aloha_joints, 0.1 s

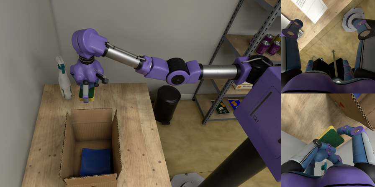R joints 79 8 34 58 -144 57, 797 -358 241, 5 -1 -100, 99 -12 5, 0, tips 0 22 148, 53 0 179, 0 -25 100, -53 0 179. L joints -2 137 118 -70 81 -93, 444 406 299, 0 0 -100, 0 -100 0, 195, tips 0 110 179, 110 0 179, 0 -110 179, -110 0 179. Camera 781 300 940, -24 -64 -73, -97 21 13
[-0.026, 2.396, 2.055, -1.223, 1.418, -1.630, 1.00, 0.000, 0.110, 0.179, 0.110, 0.000, 0.179, 0.000, -0.110, 0.179, -0.110, 0.000, 0.179, 1.380, 0.137, 0.601, 1.020, -2.511, 0.993, 0.00, 0.000, 0.022, 0.148, 0.053, 0.000, 0.179, 0.000, -0.025, 0.100, -0.053, 0.000, 0.179]

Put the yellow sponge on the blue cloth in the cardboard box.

[-0.025, 2.393, 2.055, -1.225, 1.419, -1.630, 1.00, 0.000, 0.110, 0.179, 0.110, 0.000, 0.179, 0.000, -0.110, 0.179, -0.110, 0.000, 0.179, 1.452, 0.099, 0.577, 1.077, -2.601, 1.165, 0.00, 0.000, 0.028, 0.140, 0.050, 0.000, 0.179, 0.000, -0.025, 0.109, -0.050, 0.000, 0.179]
